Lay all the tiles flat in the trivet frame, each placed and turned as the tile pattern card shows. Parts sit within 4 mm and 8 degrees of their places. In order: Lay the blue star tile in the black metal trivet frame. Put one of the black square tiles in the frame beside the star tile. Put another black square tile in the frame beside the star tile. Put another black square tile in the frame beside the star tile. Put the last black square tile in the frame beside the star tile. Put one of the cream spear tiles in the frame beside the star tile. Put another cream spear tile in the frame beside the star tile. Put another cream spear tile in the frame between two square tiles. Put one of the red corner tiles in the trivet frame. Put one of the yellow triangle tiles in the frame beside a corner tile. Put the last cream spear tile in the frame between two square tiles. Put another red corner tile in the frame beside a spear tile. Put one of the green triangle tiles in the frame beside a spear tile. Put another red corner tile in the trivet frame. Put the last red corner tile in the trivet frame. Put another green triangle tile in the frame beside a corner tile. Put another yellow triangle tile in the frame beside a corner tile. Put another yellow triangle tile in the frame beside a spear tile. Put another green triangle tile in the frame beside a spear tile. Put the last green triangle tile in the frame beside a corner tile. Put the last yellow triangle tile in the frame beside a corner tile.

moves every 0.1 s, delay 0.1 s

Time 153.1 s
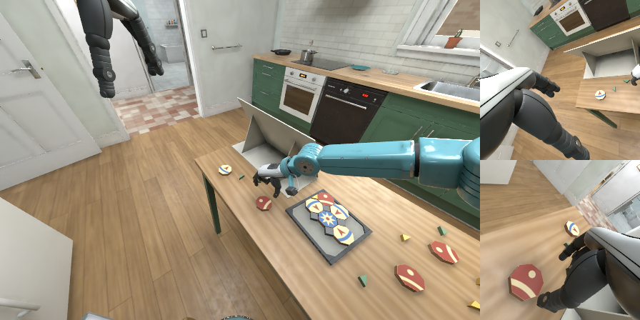C542 R520620346500600500425500566045t515506624i515588625m506543574e583543286 L458519321500600500479500402096t515512623i521394624m504394625e396517297

R476504527
R485503518
R492503510
R497502505
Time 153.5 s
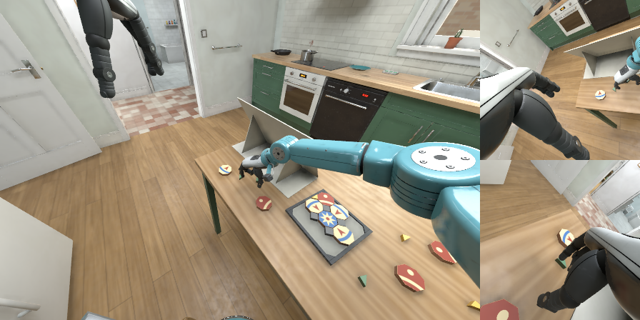C542 R510622356500600499425501566045t515506624i515588625m506543574e572549289 L458519321500600500479500402096t515512623i521394624m504394625e396517297

hold
hold
R500501500
hold
B503504500
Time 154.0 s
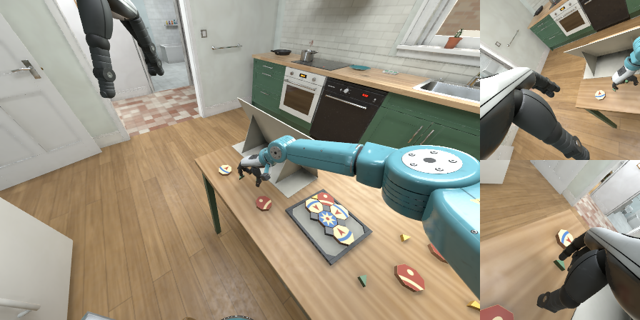C542 R510622357500600500425500566045t515506624i515588625m506543574e571550289 L458519321500600500479500402096t515512623i521394624m504394625e396517297

B509514500
B517527500
B524538500
B528544500
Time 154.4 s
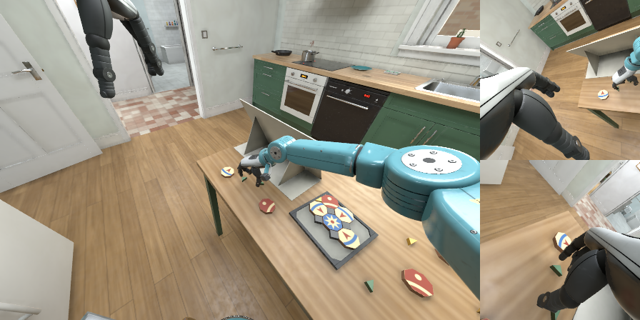C542 R510622357500600500425500566045t515506624i515588625m506543574e570550290 L458519321499600501479501402096t515512623i521394624m504394625e395517297

B529545500
B526541500
B520532500
B513520500
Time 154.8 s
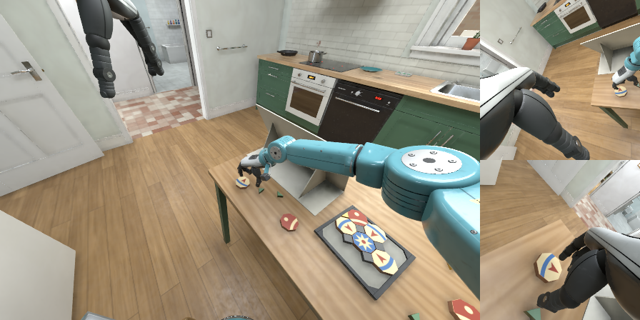C542 R510623356501600500425500566045t515506624i515588625m506543574e570550290 L458519321500600500479500402096t515512623i521394624m504394625e395517297

hold
hold
hold
hold
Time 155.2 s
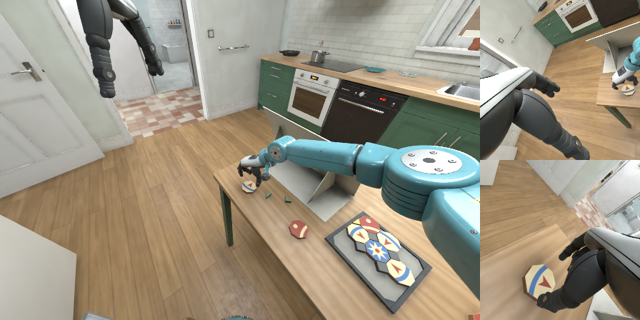C542 R510622357500600500425500566045t515506624i515588625m506543574e571550289 L458519321500600500479500402096t515512623i521394624m504394625e395517297

hold
hold
hold
hold
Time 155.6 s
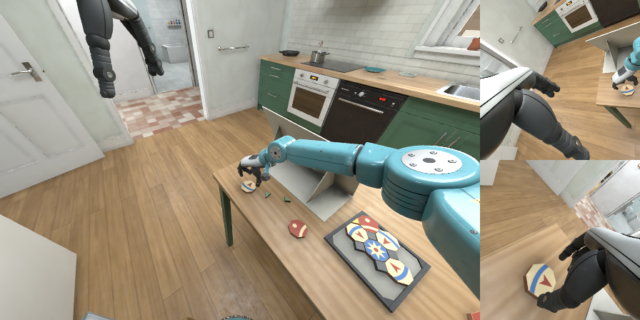C542 R510622356500600500425500566045t515506624i515588625m506543574e571550289 L458519321500600500479500402096t515512623i521394624m504394625e396517297

Re503510498
Re505519497
Re505522496
R500500500e503523495
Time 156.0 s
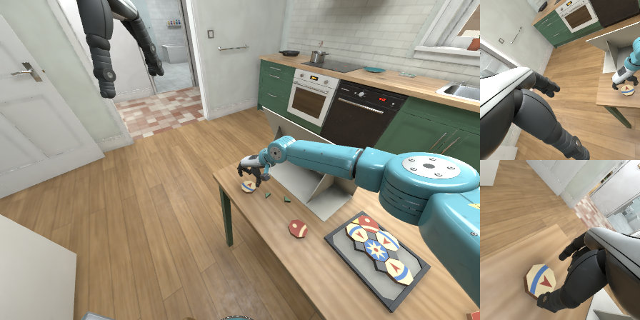C542 R510622357500600500425500566045t515506624i515588625m506543574e573556288 L458519321500600500479500402096t515512623i521394624m504394625e396517297

Re501524494
Re499524494
Re497523494
Re494523493
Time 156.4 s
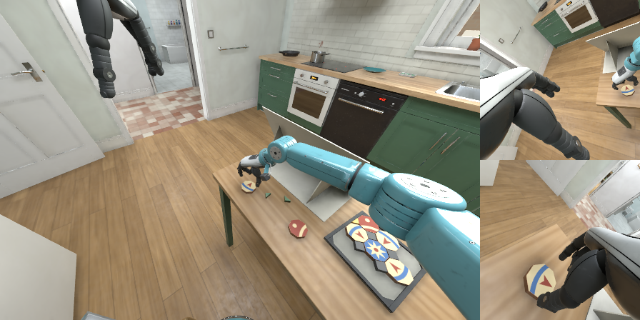C542 R510622356500600500425500566045t515506624i515588625m506543574e572566285 L458519321500600500479500402096t515512623i521394624m504394625e396517297

Re492523493
Re490522492
Re488521492
Re486520492
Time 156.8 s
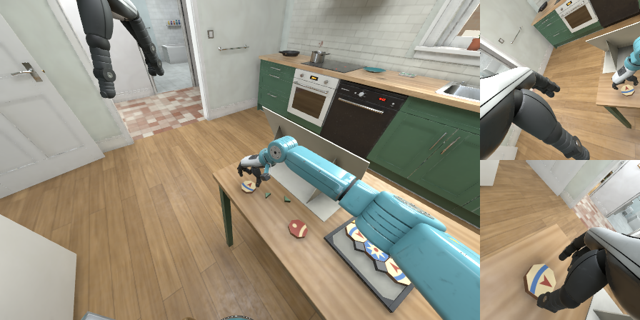C542 R510623356500600500425500566045t515506624i515588625m506543574e568576282 L458519321500600500479500402096t515512623i521394624m504394625e396517297

R500500500e484519492
Re486515493
hold
hold
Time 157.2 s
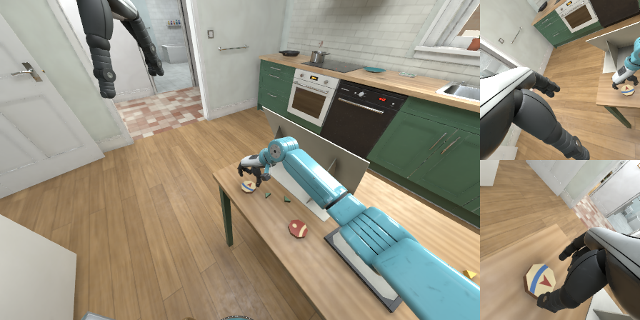C542 R510622356500600500425500566045t515506624i515588625m506543574e563581280 L458519321500600500479500402096t515512623i521394624m504394625e396517297

R500500500
hold
hold
R500506501
R499515501e500500500
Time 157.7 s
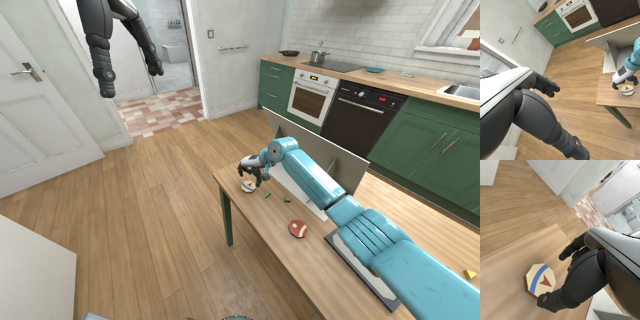C542 R510623357500600500425500566045t515506624i515588625m506543574e563581280 L458519321500600500479500402096t515512623i521394624m504394625e396517297

R499519501
R500517501e500500500
R499514500e501499500
R500509500t500501500i500498500e502498501
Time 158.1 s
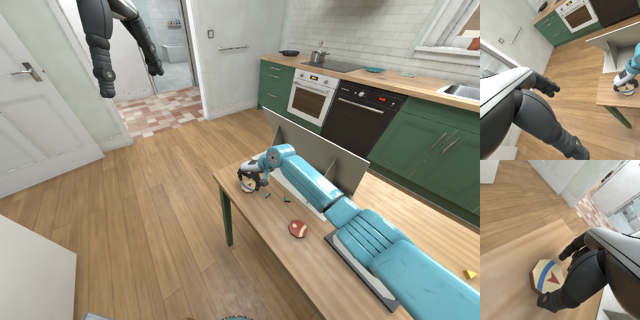C542 R510630357500600500425500566045t515506624i515588625m506543574e563581280 L458519321500600500479500402096t515512623i521394624m504394625e396517297

R500506500t500506500i500494500e501499500
R500504500i500494500
R500502500i500494500
Rt500499500i500494500
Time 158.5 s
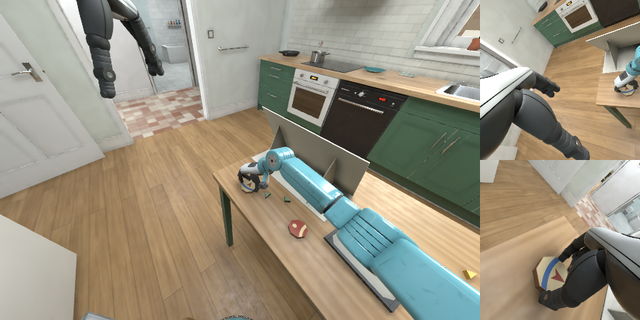C542 R510632357500600500425500566038t515510624i515582625m506543574e563581280 L458519321500600500479500402096t515512623i521394624m504394625e396517297

Rt500501500i500498500
Rt501506500i501495500m500500499
Rt501512500i501493500m500500497
Rt501512499i501491499
R500499500t500512499i500489499m500500497
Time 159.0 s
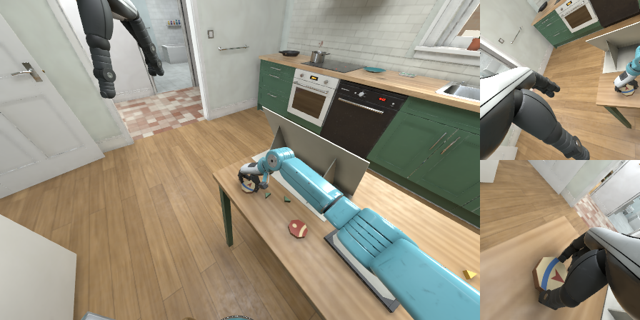C542 R510632357500600500425500566036t515511625i515581625m506544572e563581280 L458519321500600500479500402096t515512623i521394624m504394625e396517297

R500496500m500500497
R500489500i501489499m500500497
R501482500m500500497
R504474497500499500500
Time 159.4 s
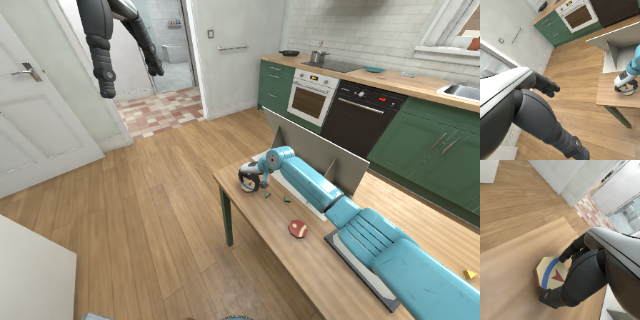C542 R510629357500600500425500566035t515512624i515581625m506544568e564580280 L458519321500600500479500402096t515512623i521394624m504394625e396517296

R510467491500496500500m500500497
R518460483500493500500
R526453476500490500500m500500497
R532449471499488500500
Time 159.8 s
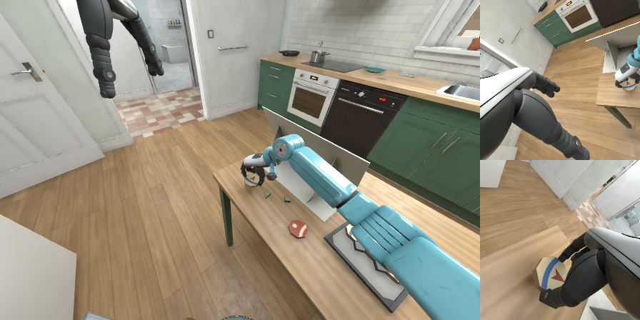C542 R515615352501600501421500561035t515512624i515581625m506544565e576578279 L458519321500600500479500402096t515512623i521394624m504394625e396517296

R536448468499487500500
R538451465499488500500m500501499
R541457463499491500500
R545469460499500500500e545493477
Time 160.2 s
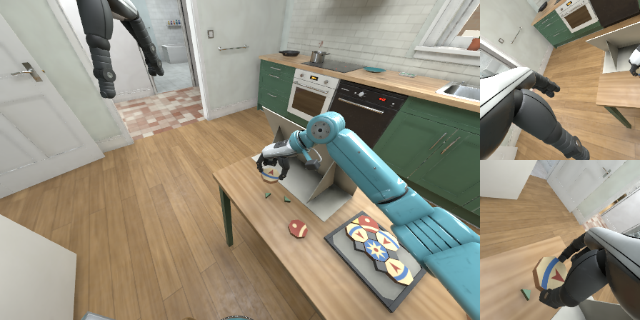C542 R530594337500600501412500547036t515512624i515581625m506544563e592574274 L458519321500600500479500402096t515512623i521394624m504394625e396517296

R548483458498512500500
R550499457498519501500
R550512457499522501500
R549523458499522500500
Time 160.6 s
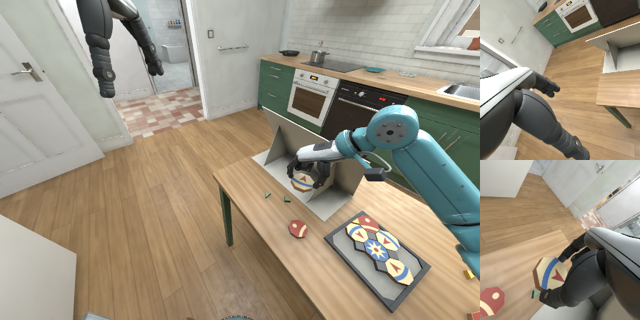C542 R550588319500600501421499562036t515512624i515581625m506545563e612576255 L458519321500600500479500402096t515512623i521394624m504394625e396517296

R548530459499519500500
R545535460499516500500
R543540461499513500500
R540543463499511500500
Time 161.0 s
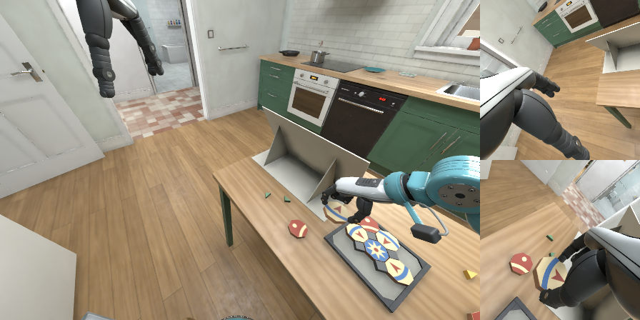C542 R570602302500600501441499581036t515512624i515581625m506545563e626572223 L458519321500600500479500402096t515512623i521394624m504394625e396517297

R538545466499510499500
R532541471499508499500
R525533478500505500500
R516524486500503500500t502511499
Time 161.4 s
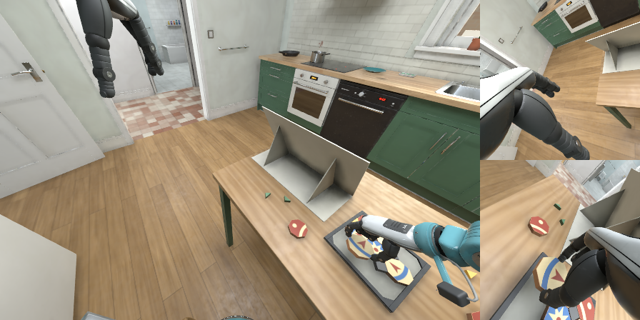C542 R584619288500600500452501588036t515512624i515581625m506545563e631553206 L458519321500600500479500402096t515512623i521394624m504394625e396517297

R509516492500502500500
R504509497
hold
hold
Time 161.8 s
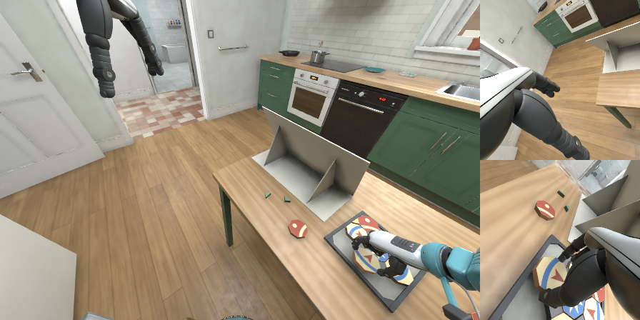C542 R588626285500600500454500589036t516512624i515581625m506545563e631551205 L458519321500600500479500402096t515512623i521394624m504394625e396517297

R500500500
hold
R500501500
R500503500
R501505500500499500500
